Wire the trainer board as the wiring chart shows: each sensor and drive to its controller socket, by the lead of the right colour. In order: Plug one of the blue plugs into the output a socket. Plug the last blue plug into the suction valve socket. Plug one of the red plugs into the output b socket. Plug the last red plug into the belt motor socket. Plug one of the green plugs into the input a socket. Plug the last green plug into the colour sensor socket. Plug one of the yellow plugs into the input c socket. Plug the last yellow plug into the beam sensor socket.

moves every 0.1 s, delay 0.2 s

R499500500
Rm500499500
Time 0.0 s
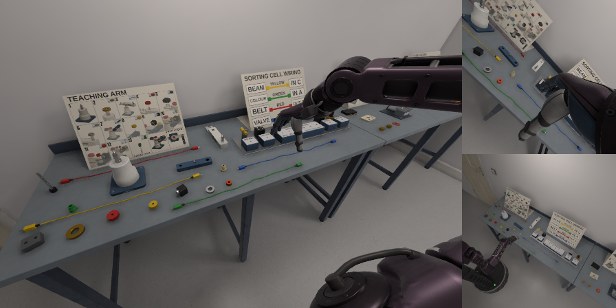C538 R538565350500600500449500586081t513490603i518589604m503590605r489590602l476588586e592514279 E470538

Ri498500500m500484499r500491501l500498501
Ri496500500m500463488r500464495l502480506
Ri496500500m501453468r502446473l505455497
Ri497500500m502464463r502456456l506448473
Rm501484473l504467460
Rm501496488l501489468
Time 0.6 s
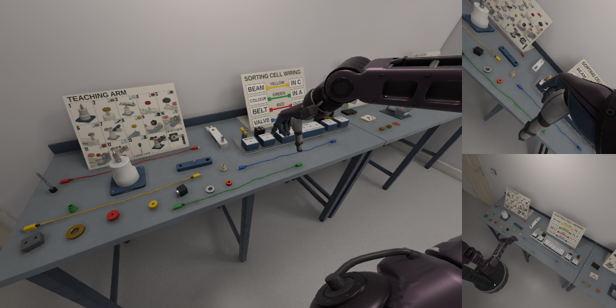C538 R538566350500600500449500586065t513490603i514589604m504545585r490543588l479554589e592514280 E470538

Rm500499494l500500488
Rm500500496r500501496l500500496
Rr500501496 B504499499
Rr500500498 B514495496
Rr500500499 B529490491
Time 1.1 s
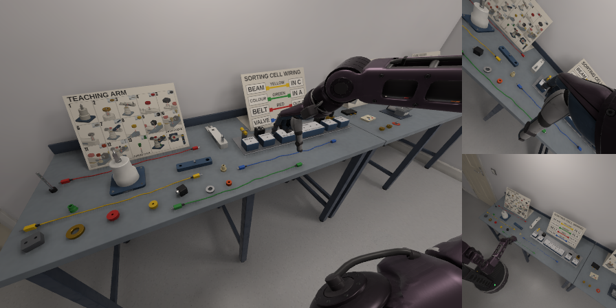C538 R538565351500600500449500586061t513489603i513589604m505537563r491534557l482532551e592514280 E470538

R498502504 B542485487
B552482485
B557480484
B558480483
B556480483
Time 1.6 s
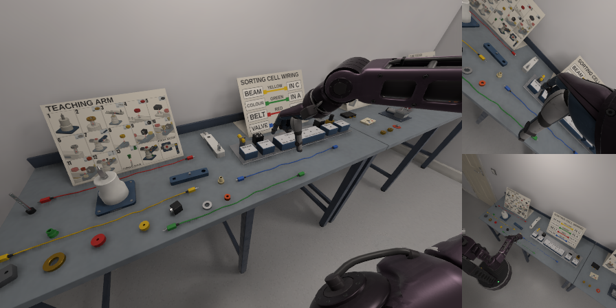C538 R538566351500600500449500586061t513489603i513589604m505537563r491534556l482532550e592514280 E470538

B550483485
B539487489
B525491492
B511496496
hold
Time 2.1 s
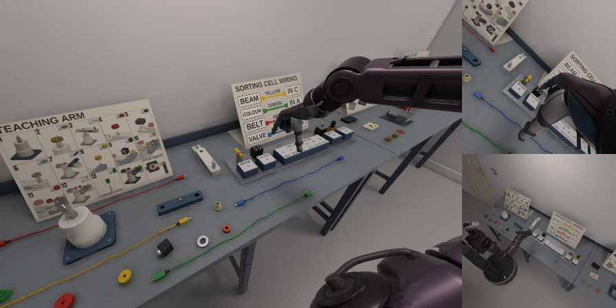C538 R538566350500600499449501586061t513489603i513589604m505537563r491534556l482532550e593514278 E470538

hold
hold
hold
hold
hold
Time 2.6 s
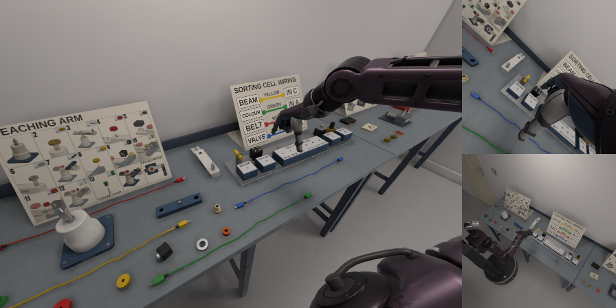C538 R538565350500600500449500586061t513489603i513589604m505537563r491534556l482532550e592514280 E470538

hold
R494509496497500505500t500505501i500495501
R489520493494501510500t500512501i500489501
R485530490492501514500t500513501i500485501
R483533489491501516500t500513500i500487500
R481536488490501517500t500512500i500487500
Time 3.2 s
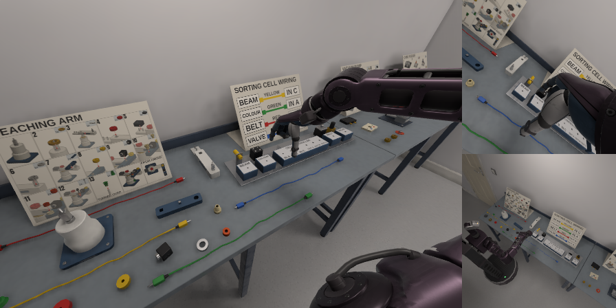C538 R534572348489599493450500587045t513500605i513578605m505537563r491534556l482532550e595519281 E470538

R480537488490502518500t500513500i500488500
R481537488490502518500t500513500i500488500
R481536487491502518500t500510500i500495500
R481536487491501517500i500495500
R481537487491501517500
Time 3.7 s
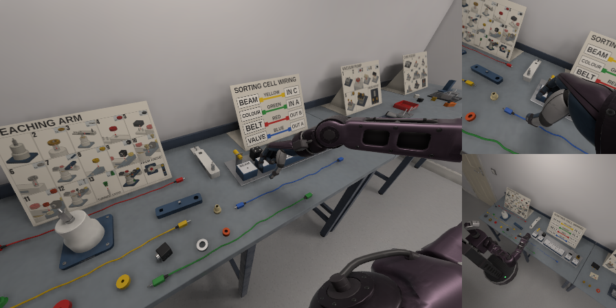C538 R525589342462590479452500588020t513516605i513561605m505537563r491534556l482532550e598531285 E470538

R482539489491501516500t500503499i500495499l501501499
R485538491493502514500t501515496i502484496m500500498r500500498l501501498
R490534493495501509500t500505499i500495499m500500499r500500499l500500499
R495528496t501512497i501489497m500500498r500500498l500500499
R498516499t499492502i498509502m500500501r500500501l500500501
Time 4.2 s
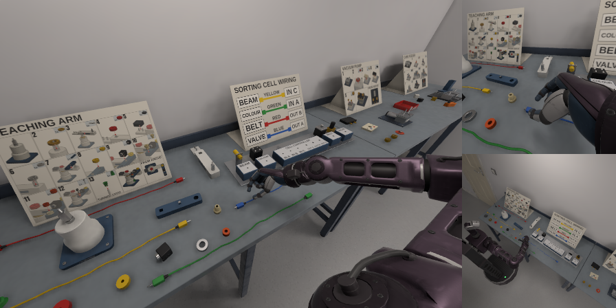C538 R516608336438571468454500589001t513529602i514549603m505537561r491534555l482533549e599549291 E470538

hold
hold
hold
hold
R499500499
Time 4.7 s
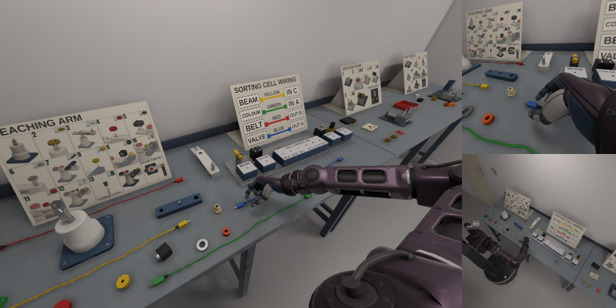C538 R516613336438571467454500589013t512521604i513557605m505537562r491534556l482533550e599551292 E470538

R498501500
R491507504
R484513508500499500500
R484517509
R488517506
R493514503
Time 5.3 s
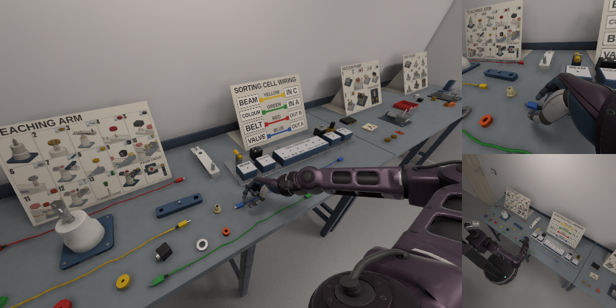C538 R513615337438571467453500588013t512521604i513557605m505537562r491534556l482533550e597555295 E470538

R497510500
R499505500
hold
R499500499
Rt500505500i500496500
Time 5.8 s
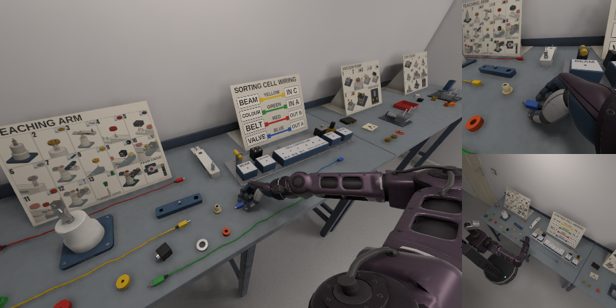C538 R510622339438571467453500588013t512521604i513557605m505537562r491534556l482533550e595560298 E470538

hold
Rt500505500i500496500
Rt500505500i500496500
Rt500504500i500496500
Rt500504500i501495500
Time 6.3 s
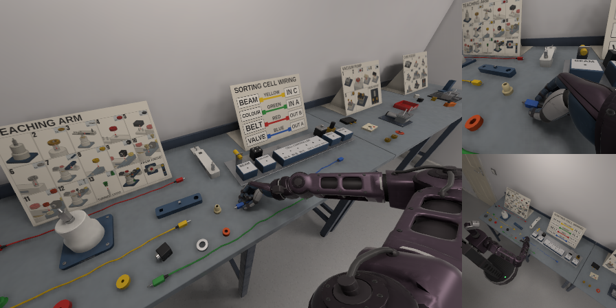C538 R510622339438571467453500588006t513526605i513553605m505537562r491534556l482533550e595560298 E470538

Rt500501500
Rt500506498i501494498r500500499
Rt501513495i502488495m500500497r500500497l500500498
Rt502519493i503484493l501500498
R499498500
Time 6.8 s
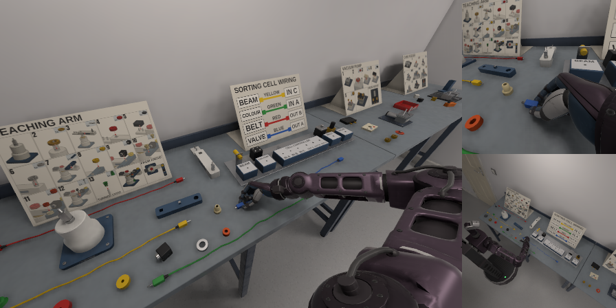C538 R510622339438571467453500588002t513529604i514550605m505537562r491534555l482533549e595560298 E470538

R499489499i502484493m500500497r500500498l501501498
R500478497i501483493r500500498
R500469496m500500497r500500498l500500498
R500468496
R499479497m500500498r500500498l500500498
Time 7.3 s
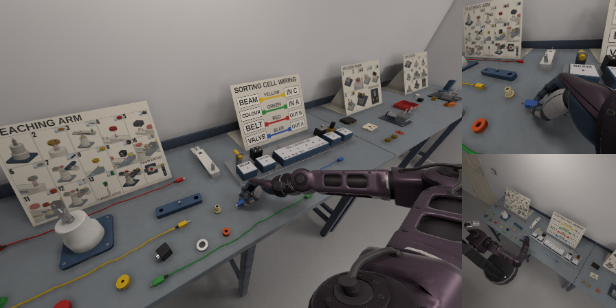C538 R510616338438571467453500588001t512530604i515550605m505537557r492534552l482534547e596558297 E470538

hold
Rm500500498r500500498l500501498
hold
hold
Rm500501498r500501499l500501499
hold
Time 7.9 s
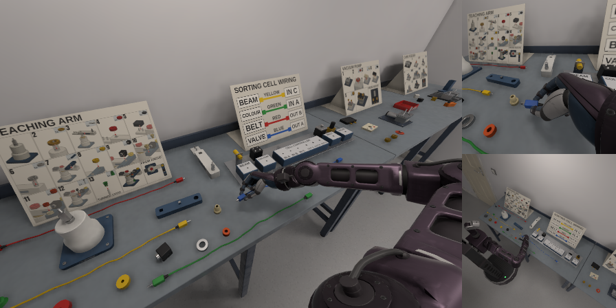C538 R511610338438571467453500588001t512530604i516549605m505537554r492534548l482534544e598553294 E470538

R497498499
hold
Rr500501499
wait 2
B500497500
B499490499
B497478498
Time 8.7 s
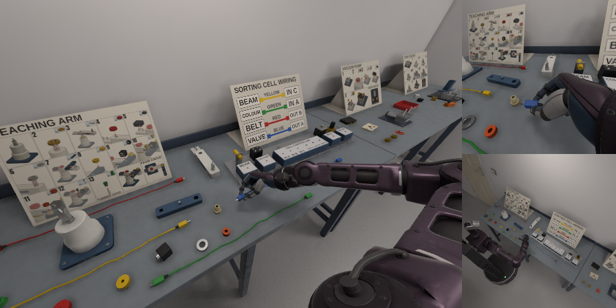C538 R510609337438571467453500588001t512530604i516549605m505538552r492535547l482535543e598553294 E470538

B495467497
B494457496
B493449496
B492443495
B492442495
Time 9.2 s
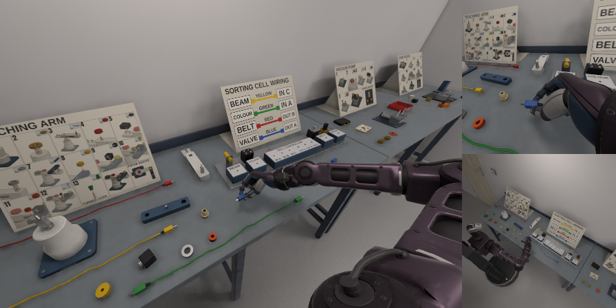C538 R511609338438571467453500588001t511530604i516549605m505538552r492535547l482535543e601553296 E470538

B492443495
B493446495
B493451496
B495459496
B496468497
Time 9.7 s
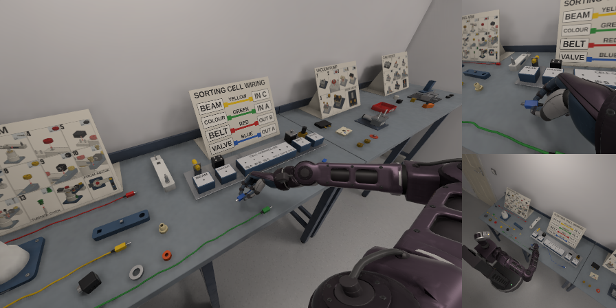C538 R510609337438571467453500588001t511530604i516549605m505538552r492535547l482535543e599553295 E470538

B497480498
B498491500
hold
hold
hold
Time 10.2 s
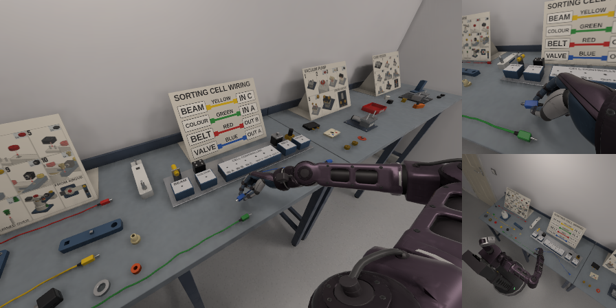C538 R510609337438571467453500588001t511530604i516549605m505538552r492535547l482535543e597553294 E470538

hold
hold
hold
hold
R500497507503497494500
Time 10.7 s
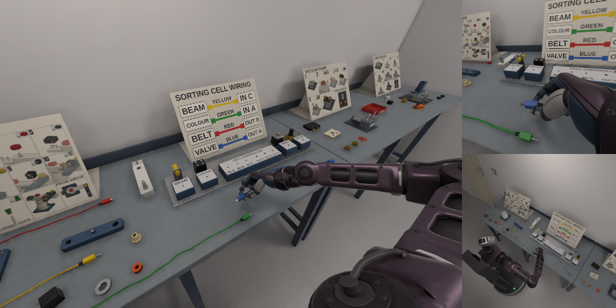C538 R510609338438571467453500588001t511530604i516549605m505538552r492535547l482535543e597553294 E470538

R502495514506495488500
R503494520509494485500
R503494521510494484500t505517493r500501500
R504493522511494484500
R504493521511494484500
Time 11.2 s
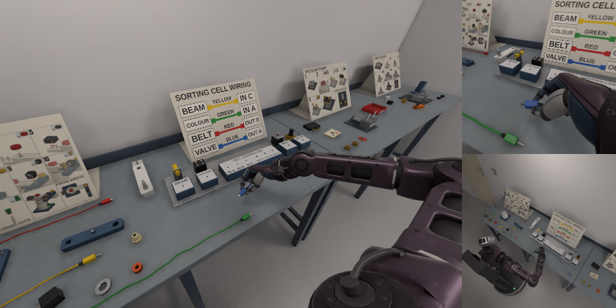C538 R512608344452582470447500585001t511530604i516549605m505538552r492535547l482535543e596555296 E470538

R504493521511493484500
R504494520511493485500
R504494520511494485500
R504494520512494485500
R504494520513494485500
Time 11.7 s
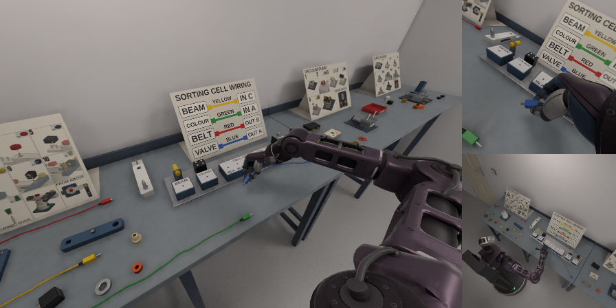C538 R516605356481597484437500578001t512530604i516550605m505538552r492536547l482535543e591561303 E470538

R504494520513493486500
R504495519513493486500
R504495519513493487500
R504495519514494487500
R504495519514494487500
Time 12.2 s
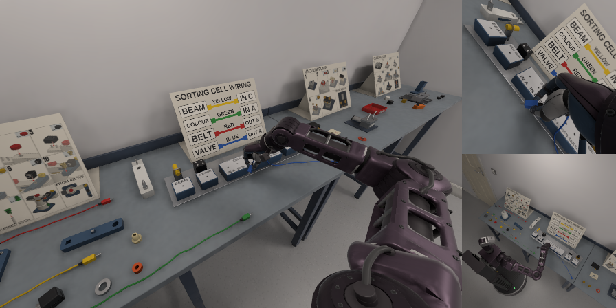C538 R519602367506600506428500570001t512530604i516550605m505538552r492536547l482535543e586565308 E470538

R505495519515493487500
R505495519514493488500
R505496519515494488500
R505496519515494488500
R504496519516493489500
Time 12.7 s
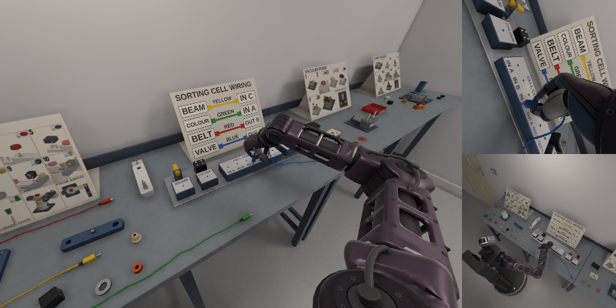C538 R522600378525592531421500561001t512530604i516550605m505538552r492536547l482535543e583567310 E470538

R505496519516493489500
R505499518515494490500
R505503516514494491500
R503510511510496494500
R502515505506498497500
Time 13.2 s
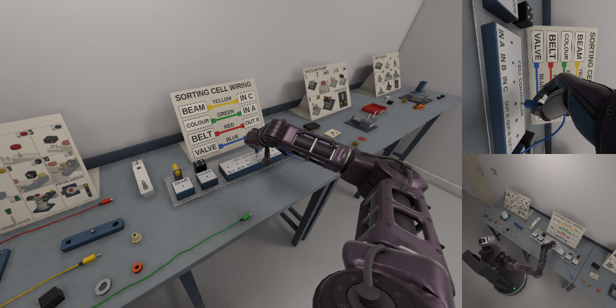C538 R525599389535575557415500552001t512530604i516550605m505538552r492536547l482535543e582568311 E470538

R500513501
Rt503516494
hold
hold
hold
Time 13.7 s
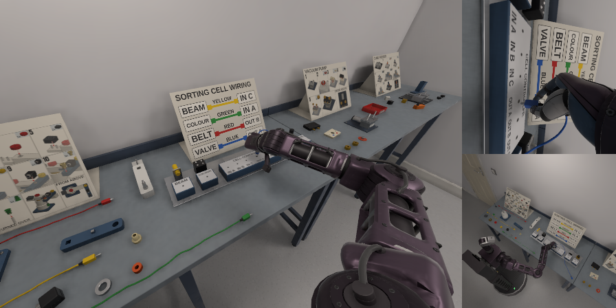C538 R526604390536571561414500551001t512530604i516550605m505538552r492536547l482535543e582570310 E470538

hold
R500499499
R501499499
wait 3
R500499499503500504500
R501499499505500509500
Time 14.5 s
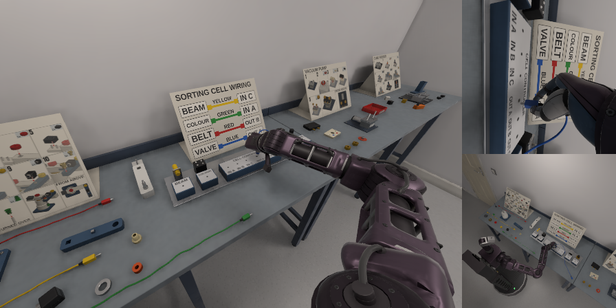C538 R526603390536571561414500551001t512530604i516550605m505538552r492536547l482535543e582570310 E470538

R501499498506500512500
R500499497506499511500
hold
hold
R500500500500500501500
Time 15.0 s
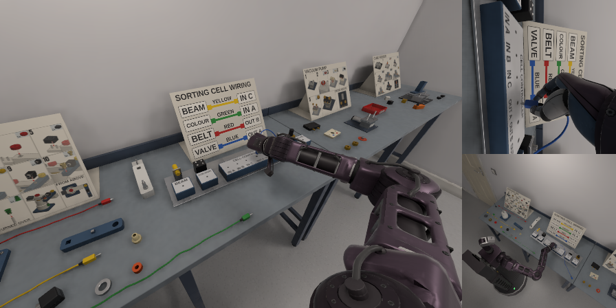C538 R526603390525570567415483550001t512530604i516550605m505538552r492536547l482535543e586569307 E470538

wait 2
R499499499
R499500499
R499501500
R499503500
R500504500
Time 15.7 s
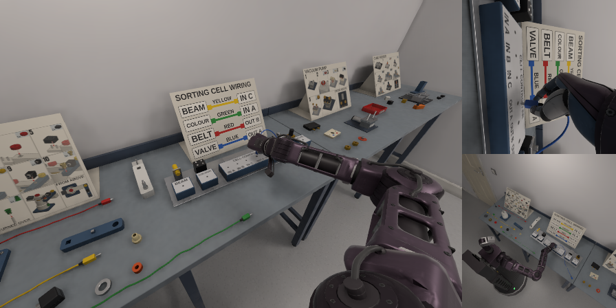C538 R526604390524570567415482550001t512530604i516550605m505538552r492536547l482535543e586569306 E470538

R500505499
R500505499
R499505499
hold
hold
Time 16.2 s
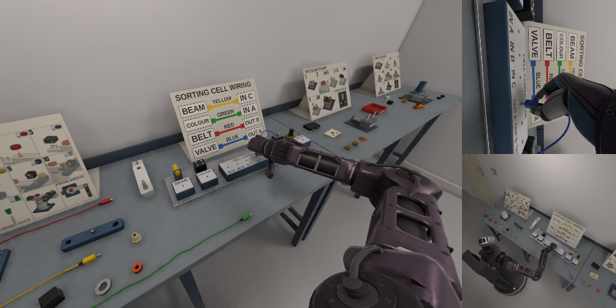C538 R526606390524570567415482550001t512530604i516550605m505538552r492536547l482535543e586570307 E470538

hold
R500505499t505523490i502475487
R501508499t506526488i503473485
R502510499i503472485
R502511499
R502512499i505472485
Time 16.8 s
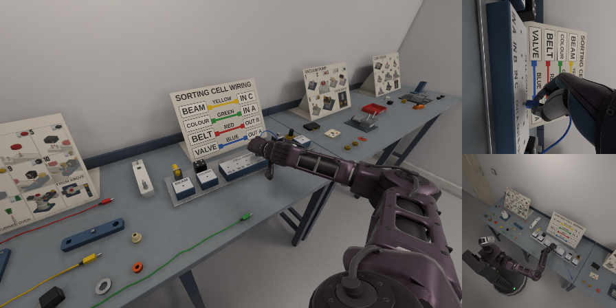C538 R526607390524570567415481549000t510531604i514550605m505538552r492536547l482535543e586570307 E470538

R502513500499501499500
R502513501
hold
hold
hold
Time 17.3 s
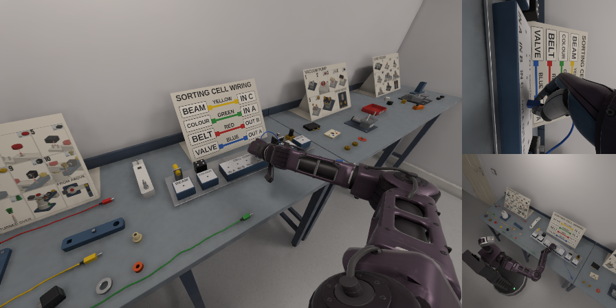C538 R527609390524569568415481550000t509531603i513550605m505538552r492536547l482535543e587571307 E470538

hold
R501506501
R500503501
R499501502
R499499502
R499498501
R499497500
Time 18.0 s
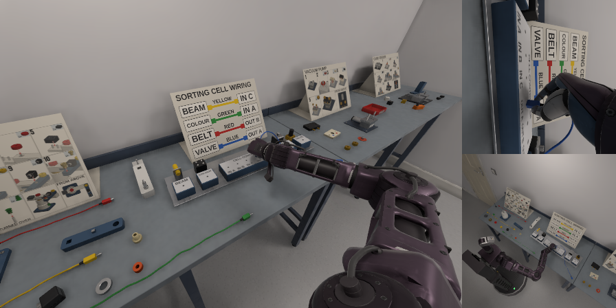C538 R527608390524570567415481550000t510531604i514550605m505538552r492536547l482535543e586571307 E470538

hold
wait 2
Rt503514495i502485494
Rt500501500i500500501
Rt500498500i500502500
Rt500496500i500504500
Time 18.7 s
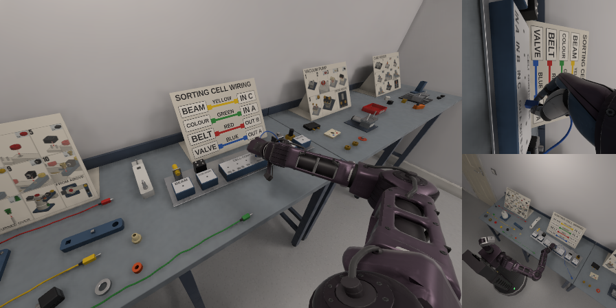C538 R526608390525570567415482550001t511530604i514549605m505538552r492536547l482535543e586571306 E470538

Rt500491499i499508499m500500502r500500501l500500501
Rt501491500i499509500m500497504r500499504l500500503
Rt501494500i499505500m500498506r500499503l500499503
Rt501498500m500499506r500498505l501498505
R498495496m500500505r500500503
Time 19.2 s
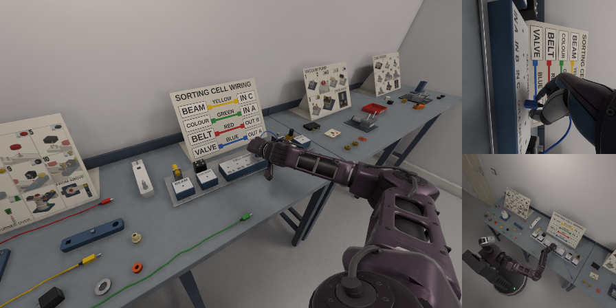C538 R526607390525570567415482550013t511522604i513557605m505537554r492536548l482535544e586571307 E470538

R496487490m500501503r499500503l500500502
R495476483500501500500m500500502r500500502l500500501
R495466477500502499500r500499502l500500501
R500462477499507498500m500500501r500500501
R510462484498513498500m500501501r500500501
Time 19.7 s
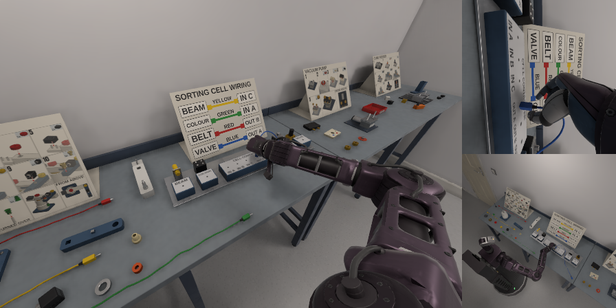C538 R525603387525570567416482550015t512520604i513559605m505536561r491535554l482534549e587568306 E470538

R524470492498516497500
R538480498498517497500
R547491501498516497500
R552501503498513498500
R552508503499510498500
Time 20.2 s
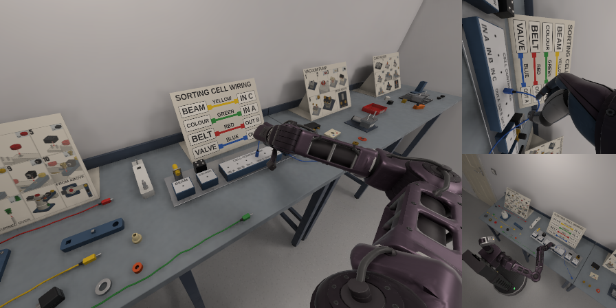C538 R537586380542570557429487569016t512520604i513559605m505537562r492534555l482533550e592560302 E470538

R552512503499508499500
R551513504499508499500
R551514505499508499500
R551515505498509498500e506491489
R551516505498510498500e505496491
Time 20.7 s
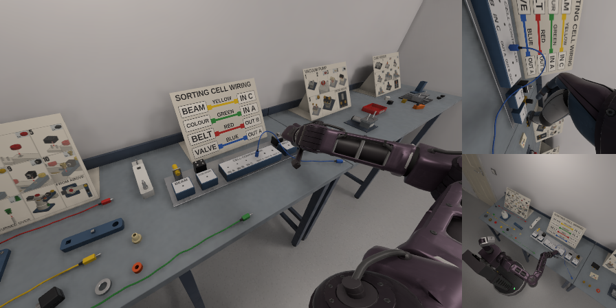C538 R563591382553570547441490580016t512520604i513559605m505537562r492534555l482533550e598549293 E470538

R551516506498512499500
R551517508498514499500
R547518508497516498500
R545517509497518498500
R541518508497518498500
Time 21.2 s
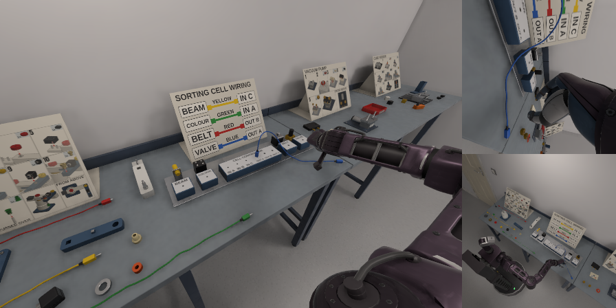C538 R587599385561571535456494589016t512520604i513559605m505537562r492534555l482533550e599548291 E470538

R535520507497516498500
R525523505497512499500
R512523503
R502518501500502499500
R499509500
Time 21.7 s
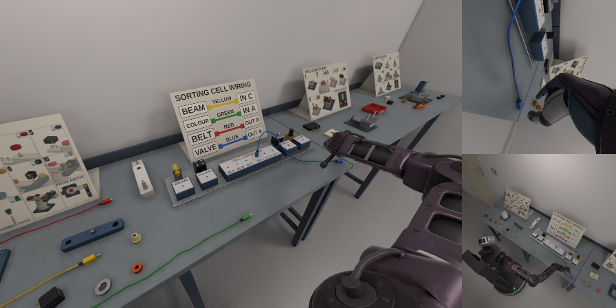C538 R608611388570571512483500599016t512520604i513559605m505537562r492534555l482533550e595558298 E470538

R499502499
hold
hold
R507504508500507500500
R514509516500514501500
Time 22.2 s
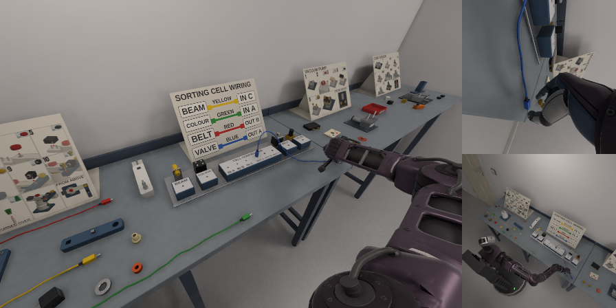C538 R608614388570570512484500599016t512520604i513559605m505537562r492534555l482533550e595559298 E470538

R514514517500515501500
R510515512500512500500
R505513506500507500500
R501510502
R499505500
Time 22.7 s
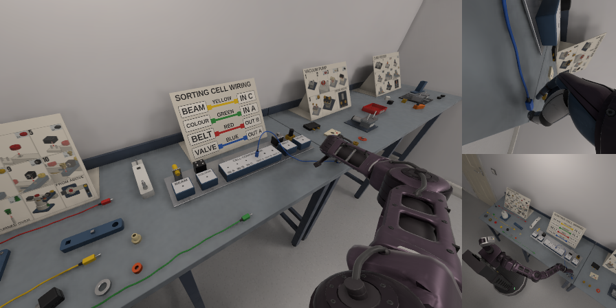C538 R614619393570571499501500600016t512520604i513559605m505537562r492534555l482533550e587568306 E470538

R499502499
hold
Rt500504501i499495500
hold
Rt500504500i500495500
